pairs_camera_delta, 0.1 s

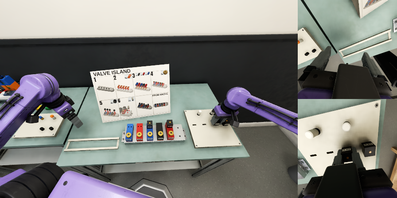R 378 128 641, 0 66 75, 100 -3 3, 27. L -359 94 534, 0 66 75, 84 41 -36, 92. Base. Head 14 49. Camera 611, 0 -66 -75

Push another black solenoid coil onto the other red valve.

R: position x=-1 y=-21 z=-24 grip=-27 | L: position x=+0 y=+0 z=+0
